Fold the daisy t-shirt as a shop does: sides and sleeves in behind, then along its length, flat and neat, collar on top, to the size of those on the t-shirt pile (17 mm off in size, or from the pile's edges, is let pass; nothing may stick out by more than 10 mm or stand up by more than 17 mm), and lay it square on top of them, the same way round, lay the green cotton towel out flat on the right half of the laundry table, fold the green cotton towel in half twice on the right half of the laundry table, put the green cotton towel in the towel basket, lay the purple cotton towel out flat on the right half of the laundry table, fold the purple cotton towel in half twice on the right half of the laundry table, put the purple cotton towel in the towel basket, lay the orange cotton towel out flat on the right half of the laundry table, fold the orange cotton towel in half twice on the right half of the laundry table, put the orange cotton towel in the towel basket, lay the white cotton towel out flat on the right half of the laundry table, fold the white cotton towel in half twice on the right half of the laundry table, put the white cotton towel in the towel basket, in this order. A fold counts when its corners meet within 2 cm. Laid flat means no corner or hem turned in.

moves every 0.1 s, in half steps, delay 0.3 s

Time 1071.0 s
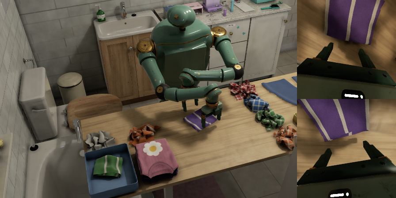C537 R566797572502600497586500552099e501759603 L542798609509599487418500443080e608749627

R498522507 L501520496
R494532508 L504528493
R494534510 L506532492
R496530509 L505528496
R497522505 L504520499
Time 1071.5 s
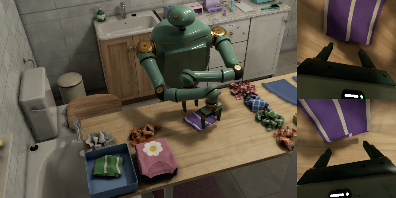C537 R566800573502600497586500552099e500761604 L542800609509599487418500443080e608751627

R497512503 L504512499
R499508502 L502508499
L500504500
hold
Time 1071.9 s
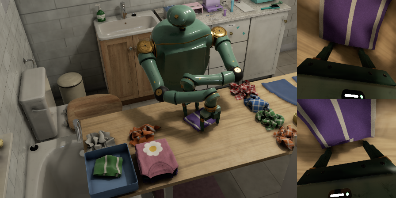C537 R565806574502600497586500552099e499765605 L543806607509599487418500443080e609756629

hold
R498500501500500500500
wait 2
L500500500
hold
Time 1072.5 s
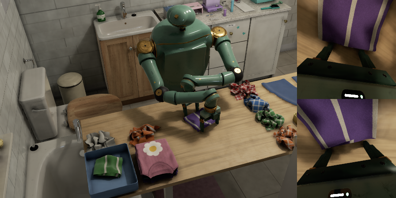C537 R565807575501600496586501552099e499765605 L543807607509599487418500443080e609756629

hold
R501500502
R499500504
R497502505
R494502508
R494502508
R494502508
R496502509
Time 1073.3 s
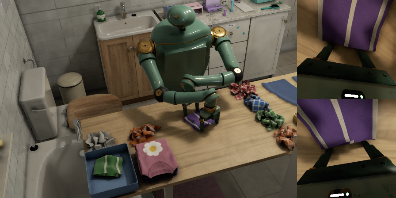C537 R565807575501600496586501552099e499766605 L543807607509599487418500443080e609756629

R496502509
R496502509e497510505
R496500509
R497500511
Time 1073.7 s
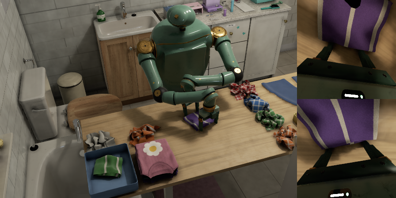C537 R563807576501600496586501552099e497766605 L543807607509599487418500443080e609756629

R494500510
R496502507
R497502505
hold
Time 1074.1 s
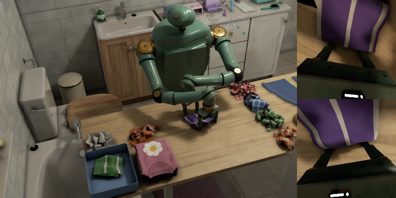C537 R563807578501600496586501552099e496768606 L543807607509599487418500443080e609756629

hold
hold
L497500503
L493498504
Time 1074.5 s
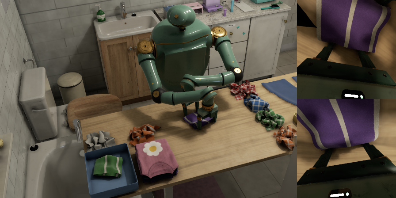C537 R562807579501600496586501552099e495768606 L543807607509599487418500443080e609756629

L490496509e492504502
R501502502 L491494511e494504500
L492494515e495498497
L494490516
R502500499 L497480518
